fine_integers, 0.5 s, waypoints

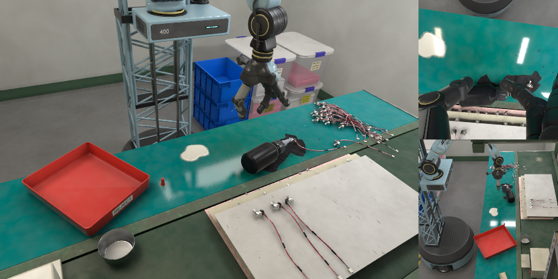R 585 90 145, 0 0 -100, -7 100 0, 49, tips 0 -39 176, 30 122 160, 0 33 178, -30 122 160. Camera 1224 -439 633, -69 40 -61, 46 88 6
58476,8973,14471,1067,-31356,-50,4874,0,-3945,17602,3034,12187,15957,0,3258,17795,-3034,12187,15957

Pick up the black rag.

61830,20764,6082,2183,-32385,711,4472,0,-3478,17608,3034,12487,15657,0,3333,17802,-3034,12487,15657
